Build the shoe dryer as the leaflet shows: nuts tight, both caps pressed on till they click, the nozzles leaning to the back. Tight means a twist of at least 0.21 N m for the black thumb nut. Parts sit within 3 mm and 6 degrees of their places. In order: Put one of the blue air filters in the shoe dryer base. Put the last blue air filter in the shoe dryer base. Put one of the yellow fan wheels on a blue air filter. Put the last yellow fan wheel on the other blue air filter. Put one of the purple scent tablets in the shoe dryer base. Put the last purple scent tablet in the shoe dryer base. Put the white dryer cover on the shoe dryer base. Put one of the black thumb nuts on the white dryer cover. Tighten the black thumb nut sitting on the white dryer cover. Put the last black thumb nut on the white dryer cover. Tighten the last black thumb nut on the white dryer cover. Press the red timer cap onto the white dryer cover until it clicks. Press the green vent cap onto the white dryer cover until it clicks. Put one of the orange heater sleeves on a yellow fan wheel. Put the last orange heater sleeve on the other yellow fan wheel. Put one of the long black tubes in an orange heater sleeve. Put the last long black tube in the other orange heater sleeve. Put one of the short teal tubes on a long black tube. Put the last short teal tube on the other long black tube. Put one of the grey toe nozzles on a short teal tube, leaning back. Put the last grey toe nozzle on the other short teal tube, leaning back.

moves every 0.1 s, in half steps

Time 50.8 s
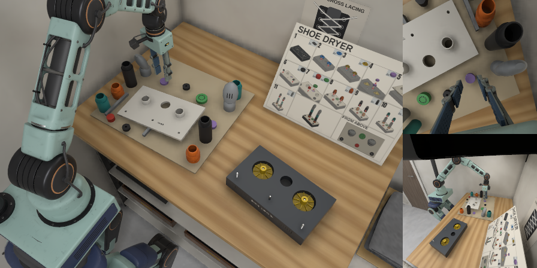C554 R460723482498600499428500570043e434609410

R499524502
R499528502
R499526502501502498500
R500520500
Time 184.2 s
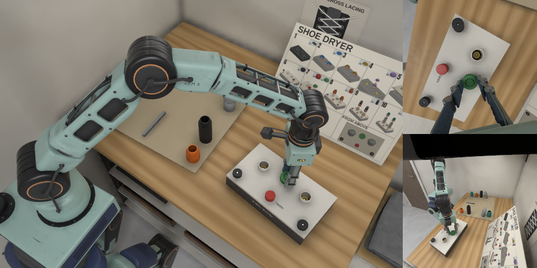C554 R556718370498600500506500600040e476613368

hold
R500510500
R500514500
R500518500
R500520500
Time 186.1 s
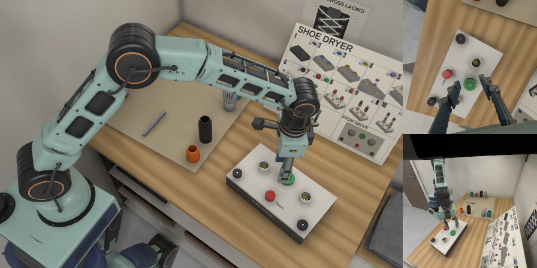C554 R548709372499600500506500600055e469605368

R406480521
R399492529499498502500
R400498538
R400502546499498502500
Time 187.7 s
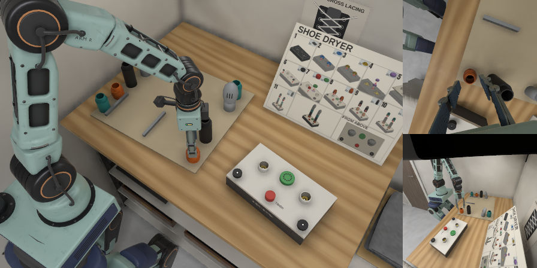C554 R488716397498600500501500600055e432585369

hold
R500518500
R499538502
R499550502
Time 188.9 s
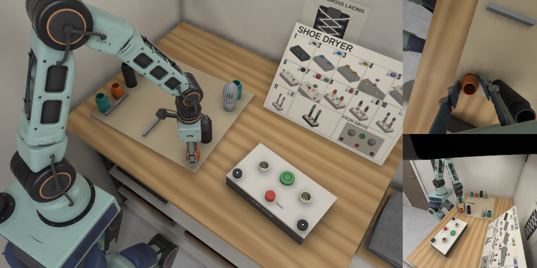C554 R488729398498600500501500600049e440589376

R502500501
hold
hold
hold
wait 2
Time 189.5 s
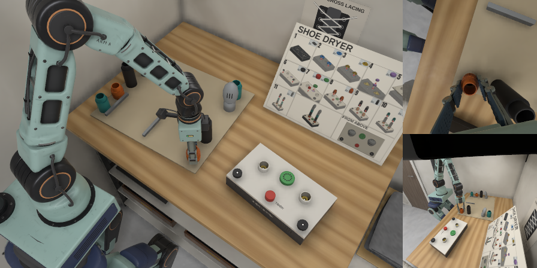C554 R488729398498600500501500600041e440589376

R500484500
R503462499500498500500
R513438494500496500500
R529424489500494500500
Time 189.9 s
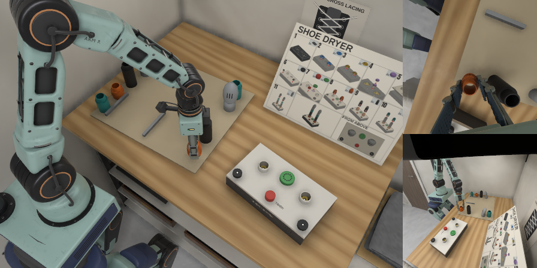C554 R490719397498600500499500600041e435586372

R553428482500492500500
R572440476499488502500
R586458471499484502500
R596474467498484499500
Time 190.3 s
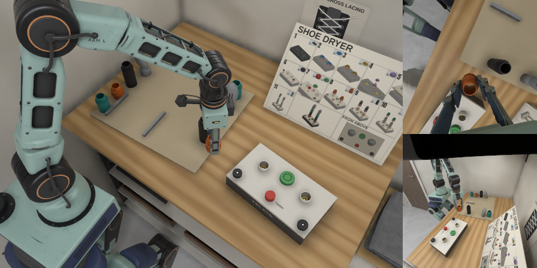C554 R507707391497600500489500599041e437586368

R598488466499484497500
R600498469501484498500
R598504468501484498500
R594506467501484498500
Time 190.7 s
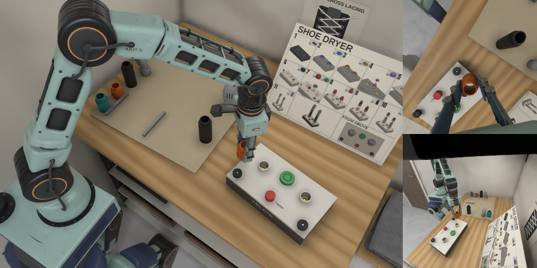C554 R528706384497600499477500597041e451593370

R577510472501486498500
R560516480499488497500
R537518490499490497500
R518518496
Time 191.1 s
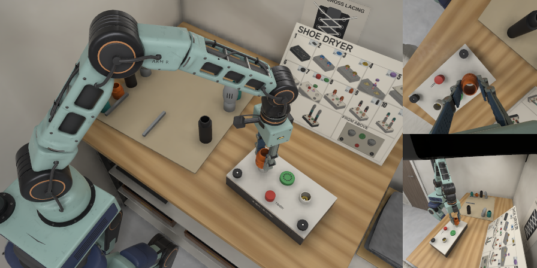C554 R540710380498600499469500595041e462600369

R507510498501498498500
hold
hold
hold
R498502499
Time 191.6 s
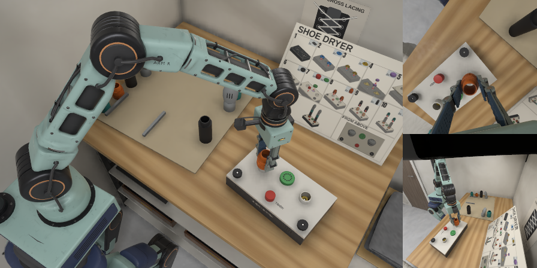C554 R540711380498600499468500595041e463600369

R498506499501500498500
R497508501
R499510502
R500516500
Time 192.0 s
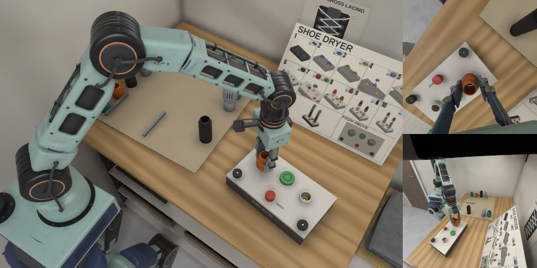C554 R540713380499600500468500595041e463600369

R500520500
R500520500
R500516500
R500508500
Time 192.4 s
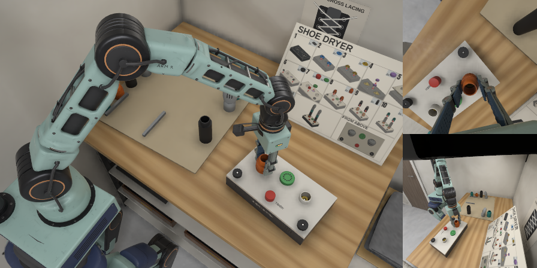C554 R540716380499600500468500595041e464602370

hold
hold
R500504500500500500515
R500504500500500500511
hold
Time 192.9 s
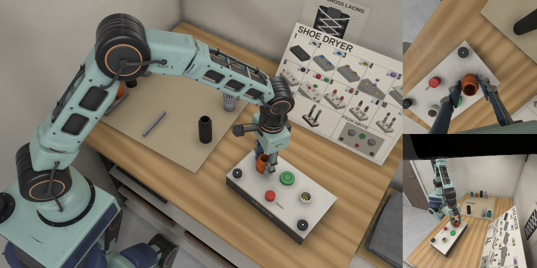C554 R540717380499600499468500595052e464602370

hold
R499490502
R499472502
R500454500
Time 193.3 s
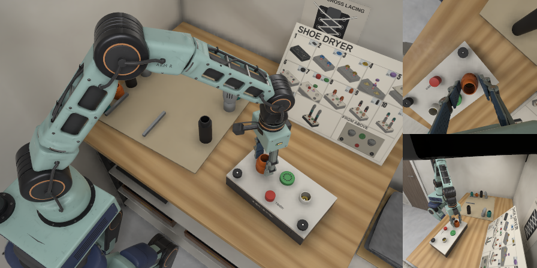C554 R540715380499600499468500595052e463601370

R501442498
R490446505500496500500
R477456517500490500500
R457472532501480498500
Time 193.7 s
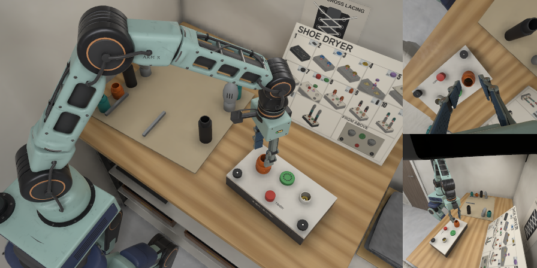C554 R537703381500600500465500594052e458596368

R436482546501472498500
R422488554501466498503
R417494558503464497500
R414498559503464497500
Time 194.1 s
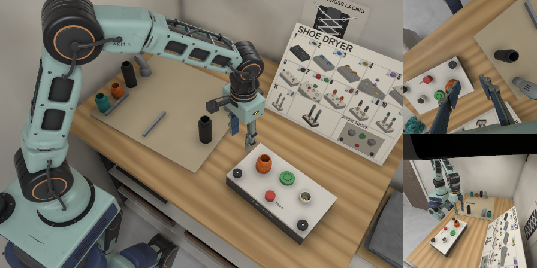C554 R521700393502600501443500582055e445589367

R415498557503466499495
R414500559503466499500
R413502561503464499500
R413500563503464499500
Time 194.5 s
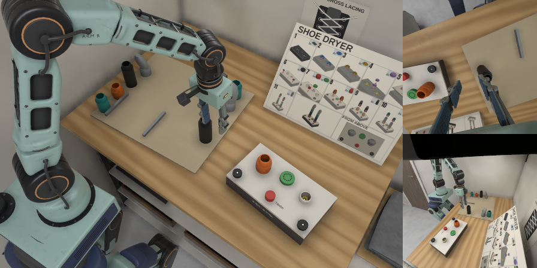C554 R502700406504600504423501564050e434584365

R415498564504466499500
R413498563504464499500
R415498562504464499500
R417500562504466501500
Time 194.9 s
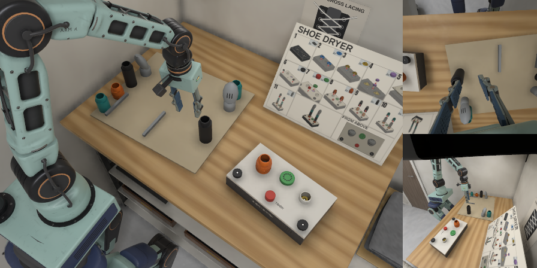C554 R483700420504600508409501540050e426582364

R417500562504466501500
R413502563504464501500
R411502562504464499500
R414504559506466500500
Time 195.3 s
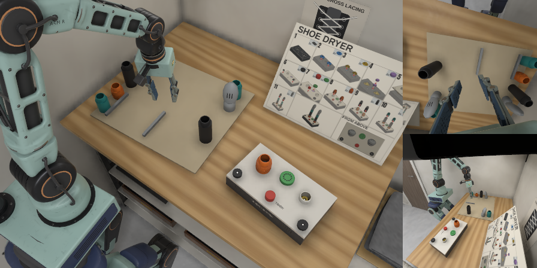C554 R464700434502599511401501515050e422581365

R414508559506464502500
R416512560504464501500
R418512561504466501500
R418516559506466502500
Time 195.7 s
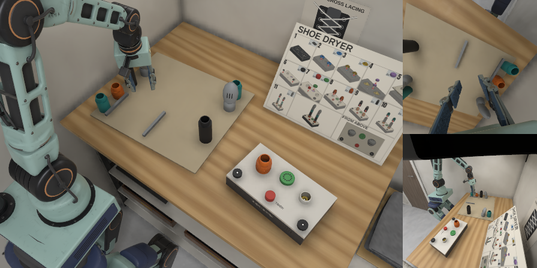C554 R446702448499599514401501488050e421582370

R418518561506464502500
R418524559505464504500
R420528555505466504500
R429530547506466502500
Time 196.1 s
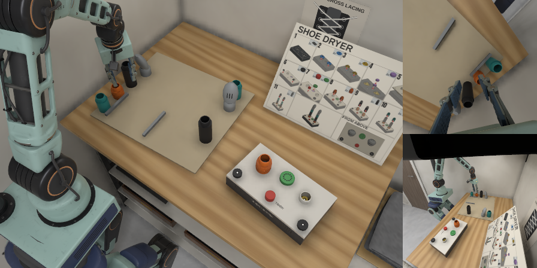C554 R430707459494599516407500464050e423586379

R447532537506466502500
R464532526503468503500
R483528513503474503500
R492518504503484503500
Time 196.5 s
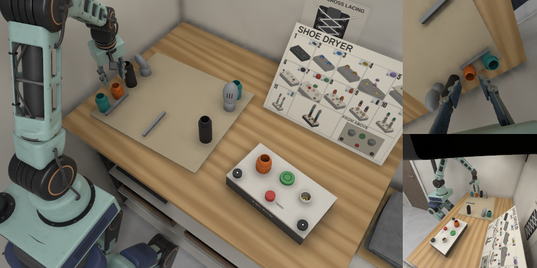C554 R419714467488598516419500441050e427590387

R498506499502494501500
hold
R500500500500500500500
hold
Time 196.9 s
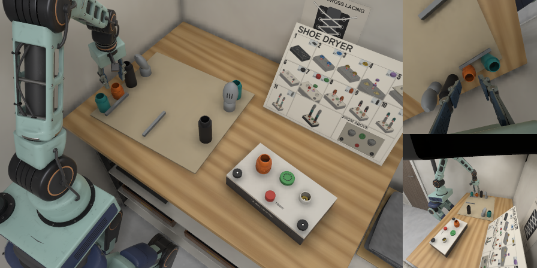C554 R419715467487598516421500438050e427590388

R500508500
R501518498
R501530498
R500540500
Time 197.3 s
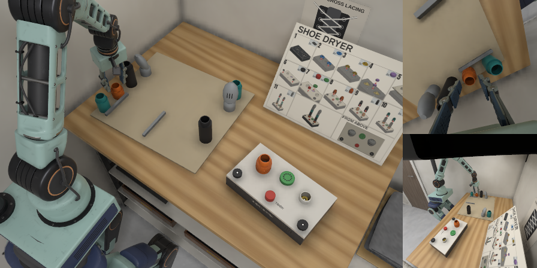C554 R419720467487598516421500438050e428591390

R499544502
R498540499
R499530497
R502520501
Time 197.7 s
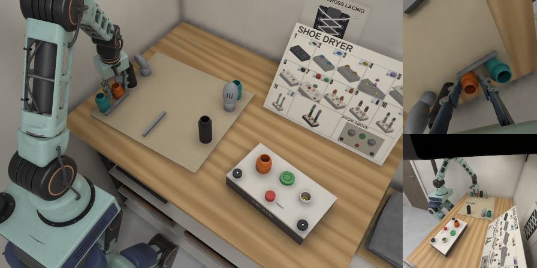C554 R419727467487598516421500438050e430595395

R502512501
R502506501
hold
hold
R500498500500500500480
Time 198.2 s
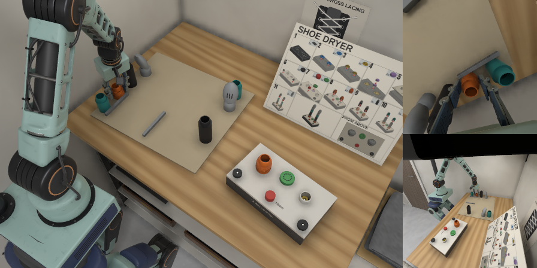C554 R419729467487598516421500438050e431596396

hold
R500500500
hold
hold
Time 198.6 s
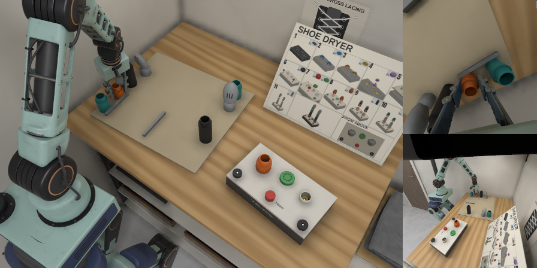C554 R419729467487598516421500438041e431596396

hold
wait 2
R500484500
R505464498
R518444485500502500500
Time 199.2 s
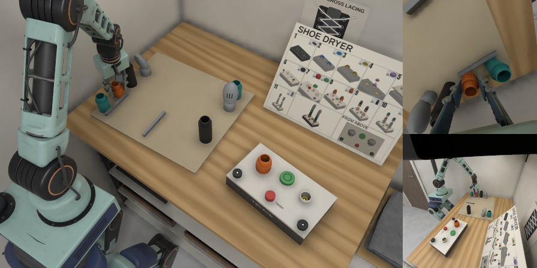C554 R419725467487598516421500438041e430594393

R533434471500504500500
R549434456500506500500
R563442446500508500500
R570452437499510502500
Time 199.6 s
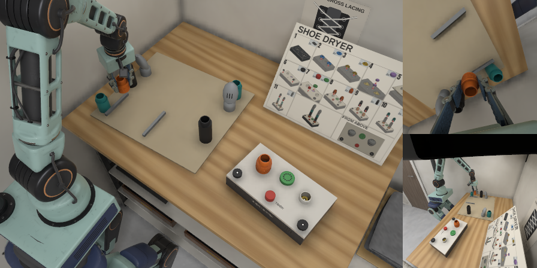C554 R430711457488598518418501442041e428586378

R574462432497510501500
R579468430498510499500
R578472432498510499500
R580474434498510499500
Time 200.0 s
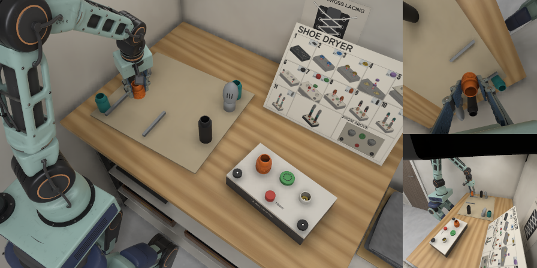C554 R446704442489598519414500449041e425582365

R583476436498510499500
R586480434498510499500
R587484437498510499500
R589488438498510499500
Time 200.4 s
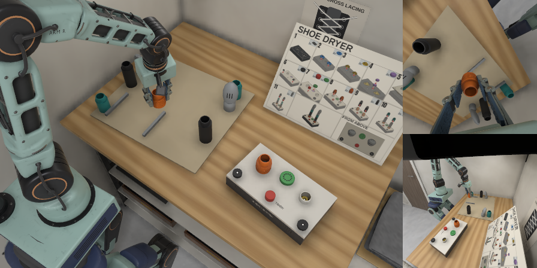C554 R465699428490598519410500456041e424581360

R588490441498512499500
R588488441498512499500
R585488443500510500500
R586492441500510500500
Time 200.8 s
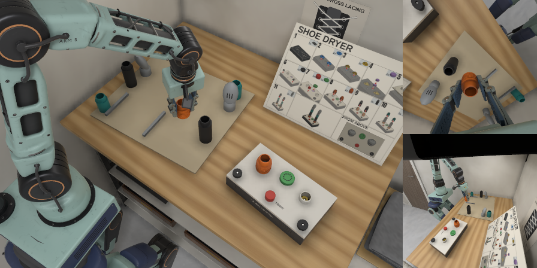C554 R484696414492598520407499463041e429582358

R588496441498510499500
R590496440499510497500
R590496440501512498500
R590496440500512500500
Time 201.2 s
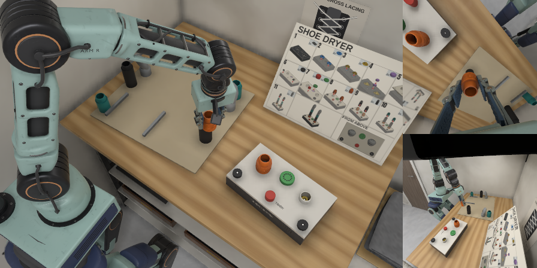C554 R503695401493598520404499471041e438584357

R592500443498510499500
R590502440499510497500
R589504438499512497500
R587504437501512498500
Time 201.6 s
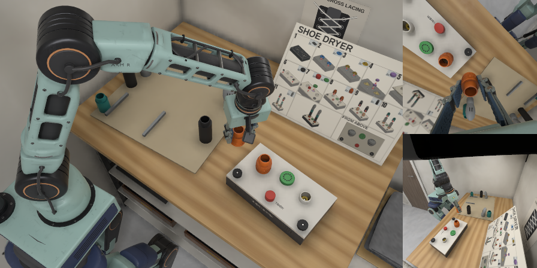C554 R523695387495598520402499479041e450589355

R587504439501510498500
R585506438500510500500
R585512438498512499500
R580518439499510497500
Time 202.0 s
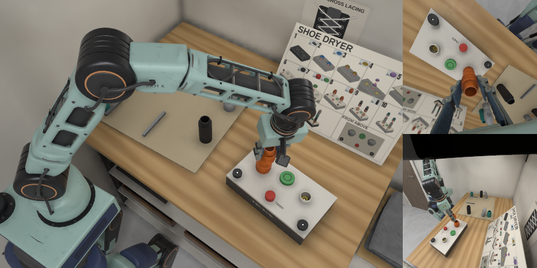C554 R542697373496598520401499487041e464598352

R578524438501510498500
R577530438501512498500
R573536441501512498500
R561538453501510498500
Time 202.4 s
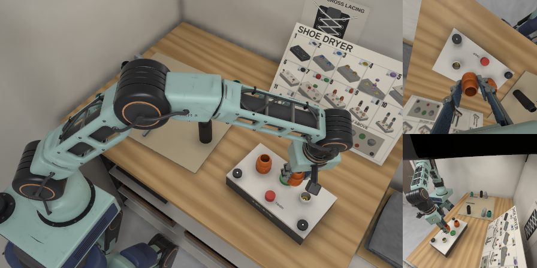C554 R559703360498598521400499495041e477610347

R544538464499508497500
R524532479499506497500
R510524491
R505512498
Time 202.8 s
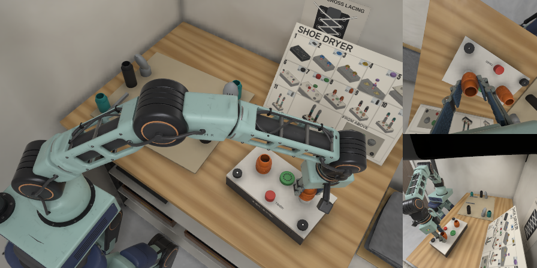C554 R565710354499598521400499499041e482617344

hold
hold
hold
R500504500
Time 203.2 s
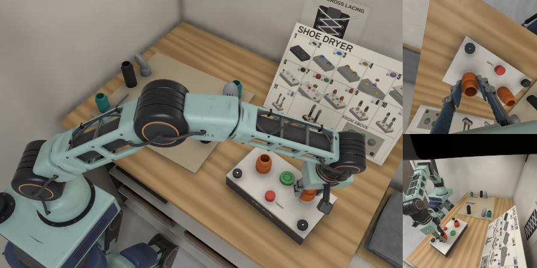C554 R565711354499598521400500499041e482617344

R501508498
R501510498
R500512500
R500514500
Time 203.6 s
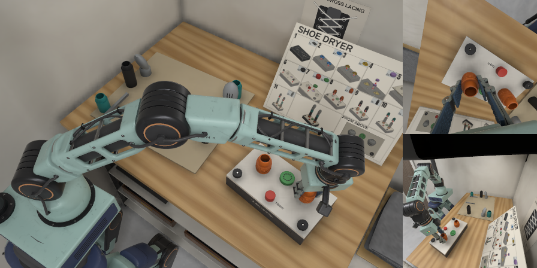C554 R565713354499598521400500499041e483618344

R500516500
R500518500
R500516500
R500510500
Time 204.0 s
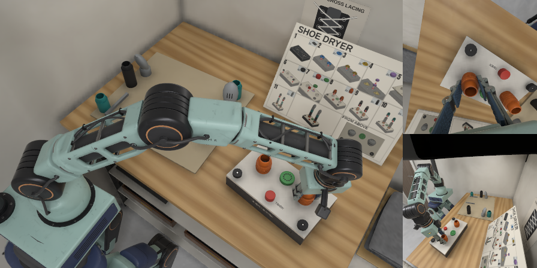C554 R565716354499598521400500499041e484620344

hold
hold
R500506500500500500514
R500506500500500500511
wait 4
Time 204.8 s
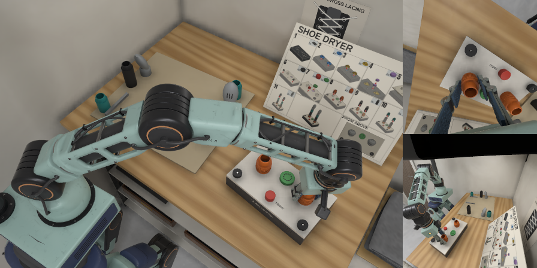C554 R565717354499598521400499499051e484620344

hold
hold
R500490500
R499474497
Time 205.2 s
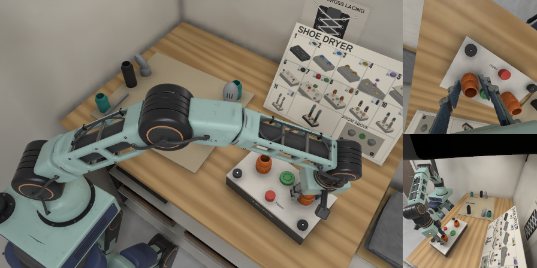C554 R565717354499598521400499499052e483619344

R499456497
R498442499
R493438508
R479448518497500501500
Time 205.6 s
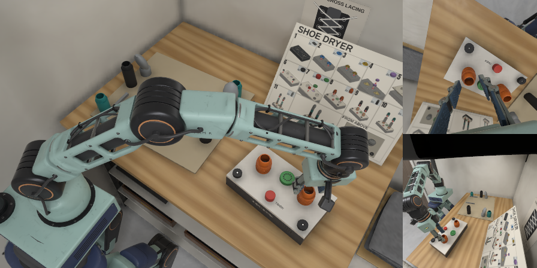C554 R565705354500598521400500499052e480615344

R460462535497500501503
R441476554496500501500
R429484564496500501500
R425490569494500500500
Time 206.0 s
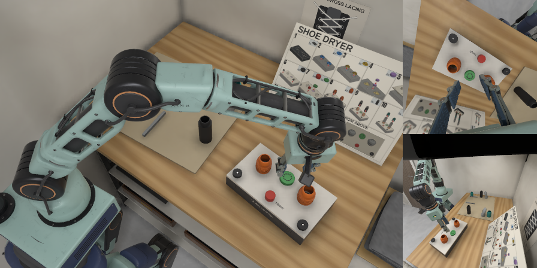C554 R553699365500598518400500499055e470603350

R423496569492502499500
R423498569493502502500
R424498567493500502500
R423500571493500502500
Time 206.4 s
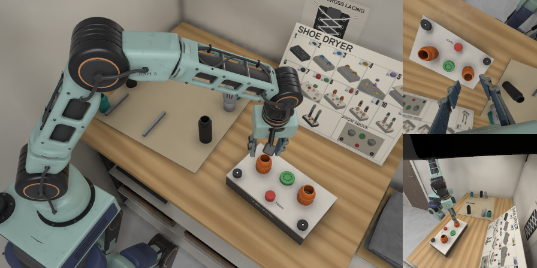C554 R536698380500599512400500500055e457594357

R423502571493500502500
R423504571493500502500
R423504571493500502500
R423502571492500499500
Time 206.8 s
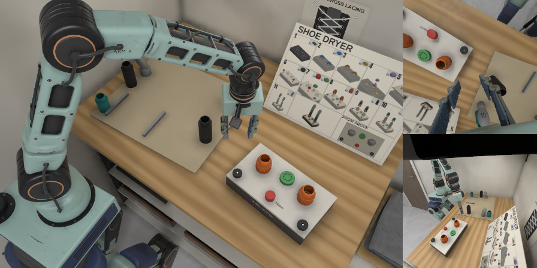C554 R519699396500600507400500501055e447589363

R425504569492500499500
R428504568493500502500
R436508558493500502500
R446512547496500501500
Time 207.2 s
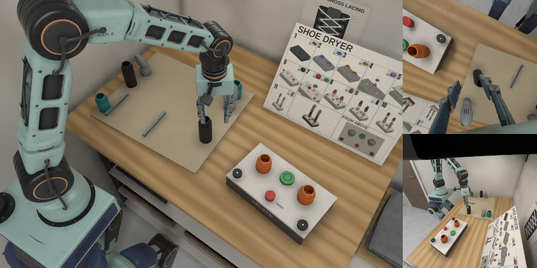C554 R505700410500600501400500501055e439587368

R460514535497500501500
R478516520497500501500
R490514509
hold
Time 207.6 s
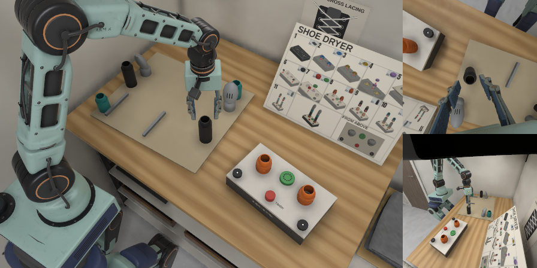C554 R498703416500600498400500501055e439587371

hold
R500500500
hold
R500508500
R502522501
